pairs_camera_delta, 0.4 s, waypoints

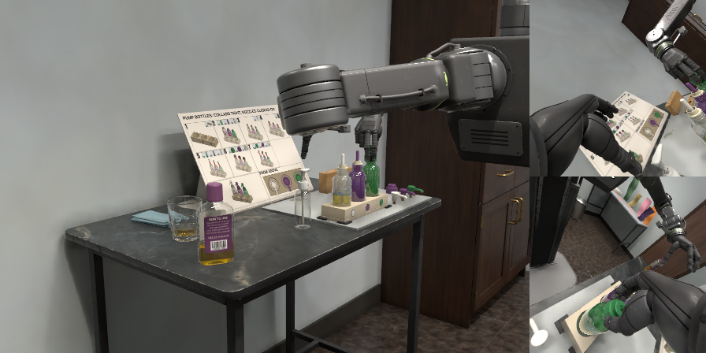R 290 -58 1478, 1 98 20, -38 19 -90, 26, tips 13 20 105, 20 57 105, 5 61 106, -8 34 51, -18 34 45. L 85 -87 1292, -7 62 78, 9 78 -62, 80, tips 13 7 104, 18 -86 105, 3 -85 106, -11 -86 103, -24 -86 87. Base. Camera 397, -1 -98 -20

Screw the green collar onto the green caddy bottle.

R: position x=-11 y=+1 z=-1 rotation rx=+0.0 ry=+0.0 rz=+0.0 grip=-14 thumb thumb_x=+0 thumb_y=+6 thumb_z=-1 index index_x=+0 index_y=-1 index_z=+0 middle middle_x=+0 middle_y=-5 middle_z=-1 ring ring_x=+0 ring_y=+1 ring_z=+0 little little_x=+0 little_y=+0 little_z=+0 | L: position x=+0 y=+0 z=+0 rotation rx=+0.1 ry=+0.0 rz=+0.0 grip=-1 thumb thumb_x=+1 thumb_y=+0 thumb_z=+0 index index_x=+0 index_y=+0 index_z=+0 middle middle_x=+0 middle_y=+0 middle_z=+0 ring ring_x=+0 ring_y=+0 ring_z=+0 little little_x=+0 little_y=+0 little_z=+0 | base forward=+0 left=+0 turn_left=+0.0
